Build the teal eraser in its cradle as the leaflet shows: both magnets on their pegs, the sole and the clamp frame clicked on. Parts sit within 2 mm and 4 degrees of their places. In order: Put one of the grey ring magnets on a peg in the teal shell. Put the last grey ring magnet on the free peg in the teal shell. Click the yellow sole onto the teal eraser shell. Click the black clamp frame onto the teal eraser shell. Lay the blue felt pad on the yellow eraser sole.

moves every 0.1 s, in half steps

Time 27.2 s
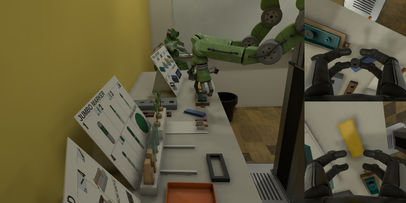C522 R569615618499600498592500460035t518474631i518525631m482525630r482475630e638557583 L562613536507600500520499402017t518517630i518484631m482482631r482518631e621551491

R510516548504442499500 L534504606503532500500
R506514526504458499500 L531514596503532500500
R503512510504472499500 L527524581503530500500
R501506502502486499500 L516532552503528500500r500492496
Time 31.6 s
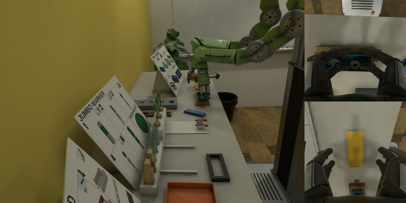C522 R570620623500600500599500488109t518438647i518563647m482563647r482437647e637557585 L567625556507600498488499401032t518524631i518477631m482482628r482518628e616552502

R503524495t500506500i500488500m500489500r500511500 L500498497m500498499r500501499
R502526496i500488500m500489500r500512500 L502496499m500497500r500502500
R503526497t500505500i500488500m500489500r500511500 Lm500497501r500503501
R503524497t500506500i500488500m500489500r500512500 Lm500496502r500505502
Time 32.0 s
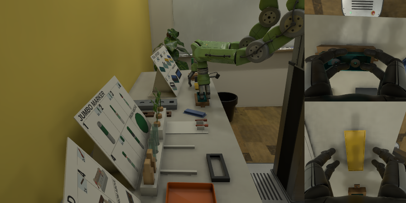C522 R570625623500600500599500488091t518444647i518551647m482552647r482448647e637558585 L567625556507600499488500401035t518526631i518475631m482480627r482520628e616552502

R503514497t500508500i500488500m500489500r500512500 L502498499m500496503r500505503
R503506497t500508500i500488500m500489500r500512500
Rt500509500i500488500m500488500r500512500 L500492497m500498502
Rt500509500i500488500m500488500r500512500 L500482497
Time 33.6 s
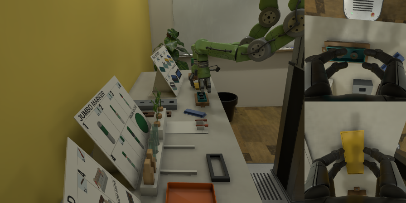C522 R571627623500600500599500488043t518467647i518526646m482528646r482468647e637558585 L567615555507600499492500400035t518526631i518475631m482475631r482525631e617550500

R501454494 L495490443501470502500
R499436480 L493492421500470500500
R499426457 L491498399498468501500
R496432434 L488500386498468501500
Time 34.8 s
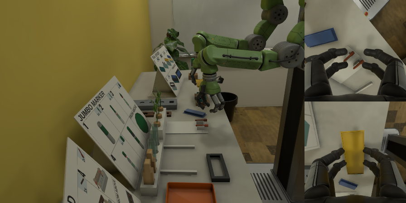C522 R565608576500600501599500488043t518467647i518526646m482528646r482468647e641556578 L558613487503600504560501420035t518526631i518475631m482475631r482525631e633553480

R491526409 L485500376497470503500
R494536435 L484502377497470503500e474494487
R498542466 L482500379496468501500
R500536487 L482498379496468501500
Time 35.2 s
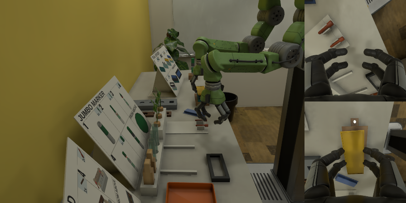C522 R564615562501600501599500488043t518467647i518526646m482528646r482468647e638558576 L554613461501600504577501436035t518526631i518475631m482475631r482525631e628553477

R502524499 L484498377497470500500
R501512502 L482498379497470500500
L480498380496470501500
L480502385496470501500
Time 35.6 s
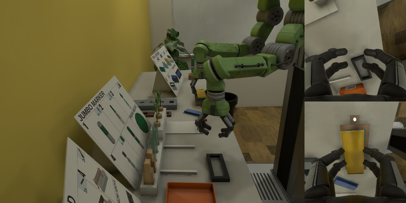C522 R563618562500600500599500488043t518467647i518526646m482528646r482468647e639559576 L550613435501600503590501456035t518526631i518475631m482475631r482525631e617551469

Rm500463485r500540483 L484504397496468501500
L489508416496468501500
L492512439497470503500
L496512463497472503500
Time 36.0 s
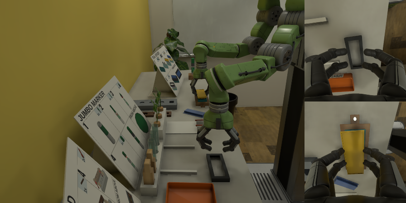C522 R563618561500600500599500488043t518467646i518526646m482528646r482469646e639559576 L547615418500600502597500475035t518526631i518475631m482475631r482525631e610550460

L498512481496474501500
L501508494497480500500
hold
hold
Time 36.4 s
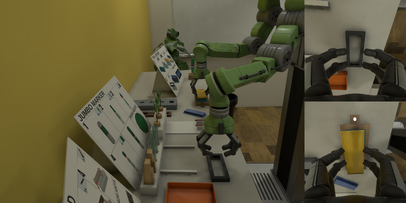C522 R563618561500600500599500488043t518467646i518526646m482528646r482469646e639559576 L546618413500600501600500491035t518526631i518475631m482475631r482525631e608550458

hold
L501498502
hold
R503498503 L501498504
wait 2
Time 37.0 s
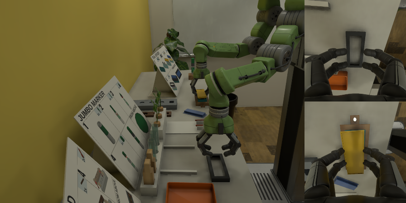C522 R563618562500600500599500488043t518467646i518526646m482528646r482469646e639559576 L546618414500600501600500491035t518526631i518475631m482475631r482525631e608550459

hold
R503500500498502501500
R507502499500506503500
R509506498501508502500
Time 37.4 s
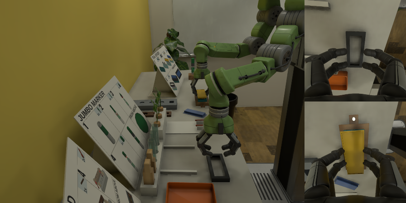C522 R564618561499600500599501486043t518467646i518526646m482528646r482469646e640559576 L546618414500600501600500491035t518526631i518475631m482475631r482525631e608550459

R507510499
R503510500
R501510502
R501510502
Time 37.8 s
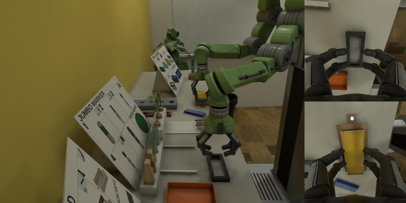C522 R564621561499600500599501484043t518467646i518527646m482528646r482469646e640559577 L546618414500600500600500491035t518526631i518475631m482475631r482525631e608550459

R503508500
R503504500
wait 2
Lt500502502i500498502m500498502r500502502
Lt500511510i500488510m500488510r500512510
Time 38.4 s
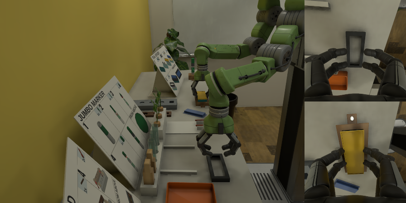C522 R564621561499600500599501484043t518467646i518527646m482528646r482469646e640560577 L546618414500600500600500491035t518526631i518475631m482475631r482525631e608550459

Lt500526516i500470517m500470517r500530517
Lt500541514i500463514m500463514r500537514
Lt500532507i500468507m500468507r500532507
Ri500463484m500463486r500541482 Lt500520500i500481500m500480500r500519500
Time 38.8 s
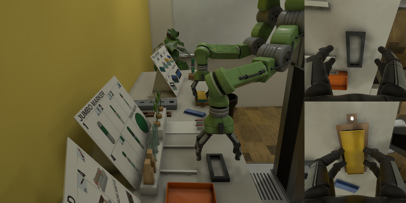C522 R564621561499600500599501484043t518467646i518527646m482528646r482469646e640560577 L546618414500600500600500491117t518567648i518434648m482434648r482566648e608550459

Lt500509499i500489499m500489499r500512499
Lt500505499i500494499r500506499
Lm500497499
hold
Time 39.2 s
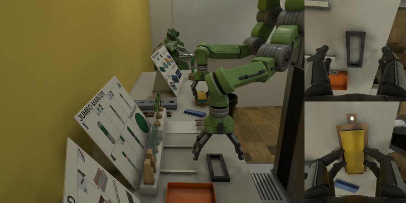C522 R564621561499600500599501484043t518467646i518527646m482528646r482469646e640560577 L546618414500600500600500491126t518574647i518426647m482426647r482574647e608550459

Rt500513497i500480494m500480495r500522494 L501500502t500492500i500506500m500505500r500494500
R503502500t500501500i500499500m500499500r500501500 L503506503t500488500i500512500m500511500r500489500
R503500500t500499500i500501500m500501500r500499500 L503512503t500489500i500511500m500512500r500489500
Rt500499500i500501500m500501500r500499500 L503518503t500492499i500510499m500510499r500490499
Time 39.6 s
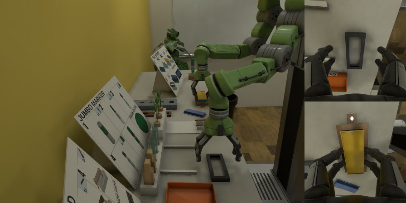C522 R564621561499600500599501484048t518465647i518529647m482530647r482466647e640560577 L546620414500600501600500491108t518562647i518438647m482438647r482563647e608550459

R503498500t500498500i500501500m500501500r500499500 L501524502498502501500t500495499i500511499m500511499r500490499
Rt500498500i500502500m500502500r500498500 L501528502t500495500i500511500m500511500r500489500
R503490500t500495500i500510500m500508500r500496500 L501524502t500495500i500512500m500512500r500488500
R501476502t500496500i500509500r500496500 L503520500t500493500i500513500m500513500r500488500
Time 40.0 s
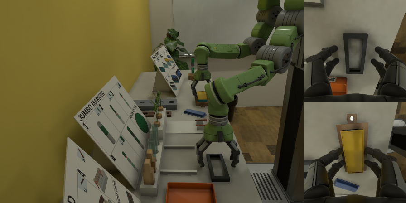C522 R564620561499600500599501484056t518461647i518534647m482534647r482464647e640559577 L546626414500600500600500490088t518555647i518451647m482451647r482549647e608551459

R498464494500492500500t500499500i500506500m500505500r500498500 L503516500t500492500i500512500m500512500r500488500
R494454479500476500500t500502500 Lt500492500i500512500m500512500r500488500
R485458458500464500500 Lt500492500i500512500m500512500r500488500
R474470439500458500500 Lt500491500i500512500m500512500r500488500
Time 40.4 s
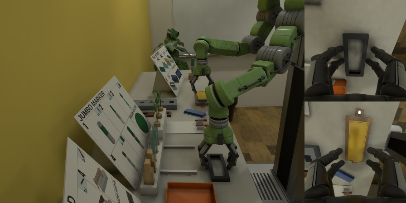C522 R562611555499600500600501503059t518462647i518537647m482537647r482462647e637557575 L546628414499600500600501490064t518545647i518465647m482465647r482536647e608552458

R467484427499456498500 Lt500491500i500512500m500512500r500488500
R464490424499456498500 Lt500490500i500499500m500499500r500500499
R464494424498456501500 Lt500488500r500500499
R464498424498456501500 Lt500496499i500508498m500509498r500492498
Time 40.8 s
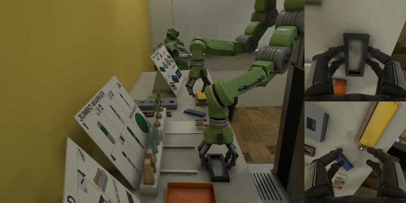C522 R555610540500600500595500532059t518462647i518537647m482537647r482462647e626554569 L546628414499600500600501490054t518536647i518466647m482465647r482536647e608552459

R466504422498456501500 Lt500490498i500527493m500526493r500478495
R466510422498456501500 Lt500481494i500541485m500540486r500465489
R471520436498458501500 Lt500475493i500540484m500540484r500461486
R481528454497458500500 Li500538485m500538485
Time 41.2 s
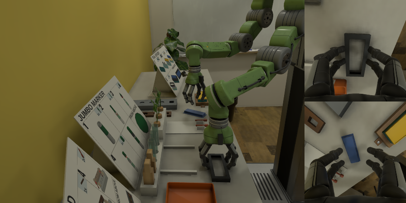C522 R547613524500600501579499561059t518462647i518537647m482537647r482462647e615550560 L546628414499600500600501490051t518536647i518470646m482469646r482536646e608552459

R492530473497460500500
R500522490498468501500
R503512500498480501500
hold
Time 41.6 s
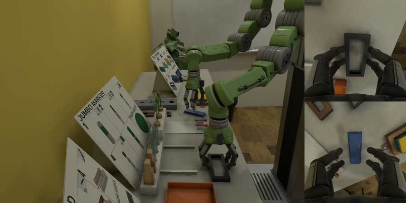C522 R546618520501600500562499578059t518462647i518537647m482537647r482462647e612549558 L546628414499600500600501490050t518536646i518470646m482469646r482535646e608552459

hold
hold
R503510500500502503500t500505500i500495500m500495500r500505500
R504522499
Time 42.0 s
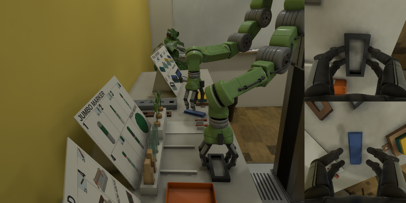C522 R546619520500600500563500578055t518465647i518535647m482535647r482464647e613550558 L546628414499600500600501490050t518536646i518470646m482469646r482535646e608552459

R506534501t500505500i500495500m500495500r500505500
R504540502t500505500i500495500m500495500r500505500
R503534503t500505500i500495500m500495500r500505500
R501520502t500505500i500494500m500494500r500505500
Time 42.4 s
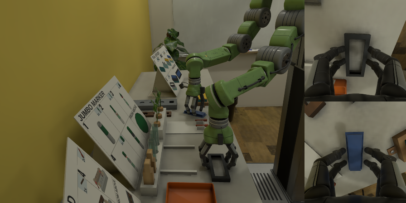C522 R546627520500600500563500578043t518471647i518530647m482530647r482470647e612551558 L546628414499600500600501490050t518536646i518470646m482469646r482535646e608552459

R501506502t500505500i500494500m500494500r500505500
Rt500505500i500494500m500494500r500505500
Rt500505500i500494500m500494500r500505500
Rt500505500i500494500m500494500r500505500
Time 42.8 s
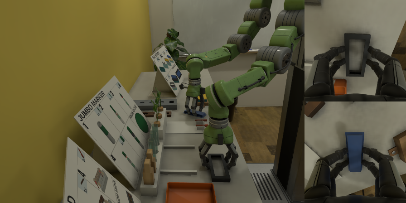C522 R546627520500600500563500578031t518476647i518523647m482523647r482475647e612551558 L546628414499600500600501490050t518536646i518470646m482469646r482535646e608552459

Rt500501500i500499500m500494500r500505500
R501498502t500506498i500492497m500492497r500507498
R501492502t500515494i500478491m500478491r500521492
R501482502498504501500t500524490i500466484m500467484r500533485
R503464503498516501500t500526488i500464482m500465482r500535482
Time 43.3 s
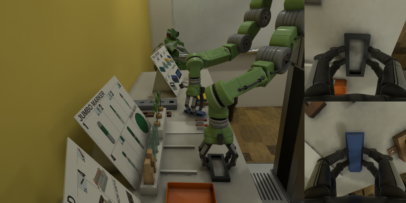C522 R546626520500600499564501577028t518478646i518522646m482521646r482477646e613551558 L546628414499600500600501490050t518536646i518470646m482469646r482535646e608552459

R505446506500530500500t500525489i500465483r500535483
R512432521502538499500r500534484
R520428541502540499500
R528442560500542500500
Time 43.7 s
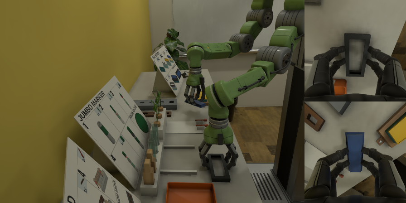C522 R548612524499600499581501559027t518478646i518522646m482521646r482478646e617551561 L546628414499600500600501490050t518536646i518470646m482469646r482535646e608552459

R531464577500542500500
R536480586500542497500
R539490590500542497500
R539498590502542499500
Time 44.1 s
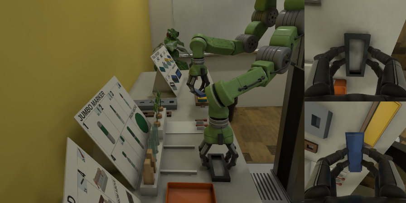C522 R555607541499600499595502531027t518478646i518522646m482521646r482478646e627554570 L546628414499600500600501490050t518536646i518470646m482469646r482535646e608552459

R539504590502542499500
R536514586502542499500
R533524576502540499500
R523532551502534499500
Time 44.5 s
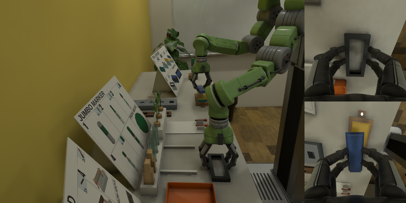C522 R563609559499600499600501500027t518478646i518522646m482521646r482478646e638557576 L546628414499600500600501490050t518536646i518470646m482469646r482535646e608552458

R510536525502526499500
R503530510502514499500
R503520503
hold
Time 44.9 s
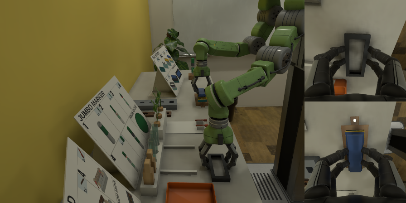C522 R564615562499600500599500488027t518478646i518522646m482521646r482478646e639558576 L546628414499600500600501490050t518536646i518470646m482469646r482535646e608552458

R503500503
R503498503
hold
hold
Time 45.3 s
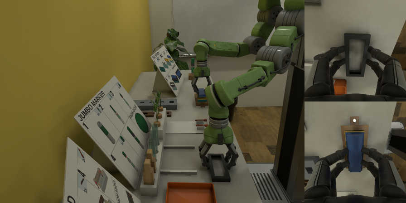C522 R564616562499600500599501488027t518478646i518522646m482521646r482478646e640559576 L546628414499600500600501490050t518536646i518470646m482469646r482535646e608552458

R502502499498500494500
R502506496497498487500
R502506499496498488500
R501506502 Lm500537486
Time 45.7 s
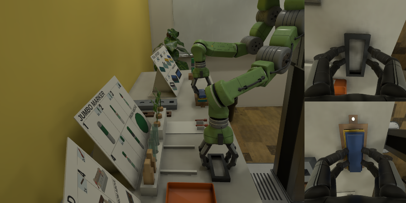C522 R564617561505600499599495489027t518478646i518522646m482521646r482478646e636558576 L546628414499600500600501490050t518536646i518470646m482469646r482535646e608552458

R499504508
R496502511
R498502507503500503500
R501502504503500507500
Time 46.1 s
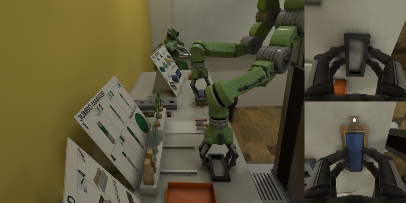C522 R563618562506600498599494489027t518478646i518522646m482521646r482478646e635558576 L546628414499600500600501490050t518536646i518470646m482469646r482535646e608552459

R503502503505500509500
R503504500505500509500
R504504499
R504502499
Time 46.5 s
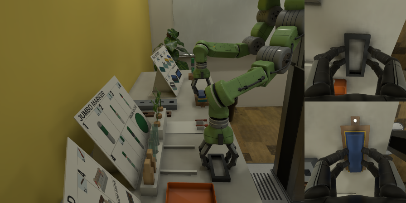C522 R563618562500600501599500489027t518478646i518522646m482521646r482478646e639559576 L546628414499600500600501490050t518536646i518470646m482469646r482535646e608552458

R504502499501500502500
hold
hold
Rt500519493i500473489m500473489r500526490 L503490500
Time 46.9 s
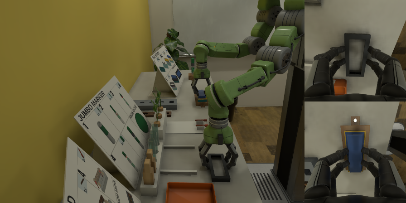C522 R563618562500600501599501489027t518478646i518522646m482521646r482478646e639559576 L546628414499600500600501490050t518536646i518470646m482469646r482535646e608552459

R504502502t500506498i500490497m500490497r500509497 L504480502500502500500
R503500503t500499500i500501500m500501500r500499500 L503462503500514500500
Rt500499500i500501500m500501500r500499500 L503448510500532500500
R503498503t500499500i500502500m500502500r500499500 L505438535500552500500
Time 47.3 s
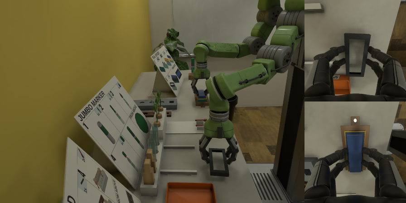C522 R563618562500600501599501489031t518476646i518523646m482523646r482476646e639559576 L546622414499600500599501483050t518536646i518470646m482469646r482535646e609551460

R503496503t500498500i500502500r500499500 L511442568502566499500
R503484503t500494500i500506500m500506500r500495500e500502500 L515458601502572499500e537494550
R502472506t500489500i500511500m500512500r500489500 L516476623500572500500
R501462520t500488500i500512500m500513500r500488500 L514490632500574500500
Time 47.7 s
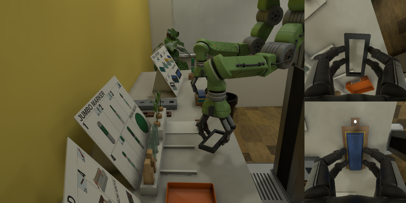C522 R564615562500600502599501489043t518470646i518529647m482529647r482471646e639559576 L549611434499600500575501434050t518536646i518470646m482469646r482535646e618550470

R500460541499500498500t500492500 L511498632502572499500
R498468568 L512500634502574499500
R496480588 L515500634502574499500
R495488599500500500500 L519500636502574499500
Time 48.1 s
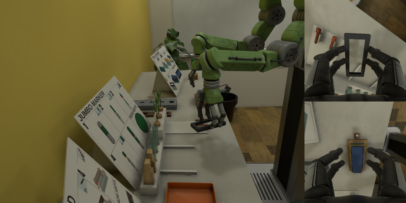C522 R563609573500600501599500489059t518462646i518537647m482537647r482463646e639557578 L552611458499600500536500407050t518536646i518470646m482469646r482535646e627551478

R495494602 L521500637502574499500
R493496587500500500500 L519498636502572499500
R494496566 L520498633502572499500
R496496547 L518500631503574500500
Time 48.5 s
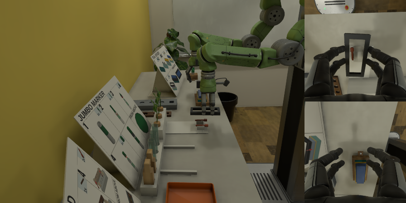C522 R561608594500600499599500489059t518462646i518538647m482538647r482462646e636556581 L556610490500600499476499403050t518536646i518470646m482469646r482535646e632551481

R499496531 L514502630504574499500
R501498514 L516502631504574499500
R501498504 L520500633502574499500
L518500634502574499500
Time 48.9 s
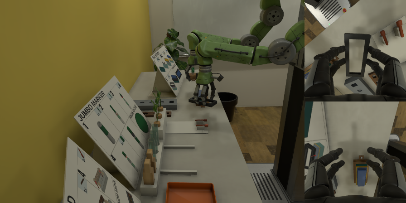C522 R561607599500600500599500489059t518462646i518538647m482538647r482462646e635556581 L559611518500600499429499430050t518536646i518470646m482469646r482535646e628550485

L516500631503572500500
L516502628503574500500
L519504623503574500500
L516506606503566500500
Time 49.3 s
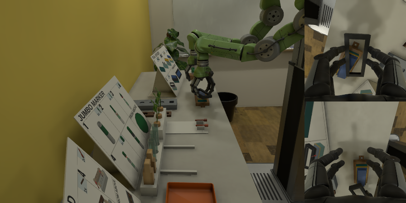C522 R561607599500600500599500489059t518462646i518538647m482538647r482462646e635556581 L562611545500600499403500477050t518536646i518470646m482469646r482535646e620548495

L512508588504556499500
L508516561503542497500
L505524535503530500500
L504522515501516502500
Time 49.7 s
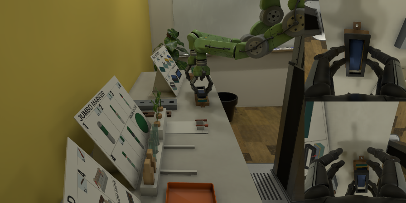C522 R561607599500600500599500489059t518462646i518538647m482538647r482462646e635556581 L563614558501600499400501507050t518536646i518470646m482469646r482535646e615547503

R503498497 L504514502
hold
hold
Lt500475492i500537486m500537487r500460485
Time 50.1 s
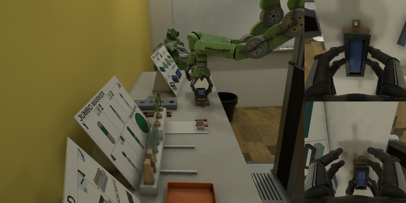C522 R561607599500600500599500489059t518462646i518538647m482538647r482462646e635556581 L563617559500600499401500512050t518536646i518470646m482469646r482535646e615547504

L502500499
hold
hold
R500498497 L502498496
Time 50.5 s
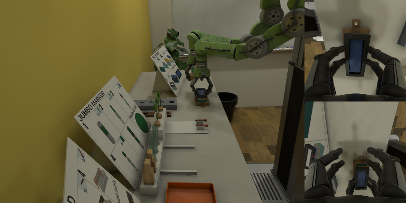C522 R561607599500600500599500489059t518462646i518538647m482538647r482462646e635556581 L563617559500600499401500512050t518536646i518469646m482469647r482535646e615548504

R501498494 L502500496
hold
hold
hold
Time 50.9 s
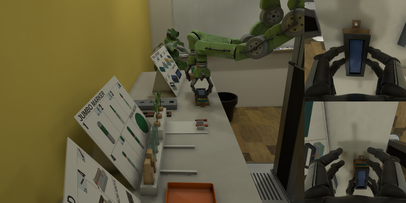C522 R561607598500600500599500489059t518462646i518538647m482538647r482462646e635556581 L563617559500600499401500512050t518536646i518469646m482469647r482535646e616548503

L506498495506498508500
L511498494510496515500
L511502494507496512500
L505506496
